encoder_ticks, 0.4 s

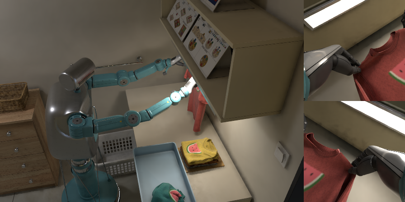R joints 93 -1 -36 26 -19 4 57, 849 -66 430, 88 32 -34, 32 12 94, 0, tips 15 37 126, 20 49 125, 4 47 125. L joints 88 6 -10 32 97 -19 -78, 851 183 427, 88 -32 -34, -32 12 -94, 0, tips 16 -35 126, 24 -48 125, 4 -49 126. Torso joints 262. Base. Camera 289 -1435 1378, 14 79 -60, 98 -19 -3
3108,2034,1641,2342,1829,2098,2693,0,15,37,126,20,49,125,4,47,125,3049,2117,1930,2410,3147,1833,1157,0,16,-35,126,24,-48,125,4,-49,126,262,0,0,2048

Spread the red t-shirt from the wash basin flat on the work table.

3029,2112,1558,2541,1863,1992,2740,0,17,59,117,19,36,120,5,41,122,2967,2191,1795,2586,2969,1881,1489,0,17,-58,118,20,-37,121,5,-43,122,262,0,0,2048
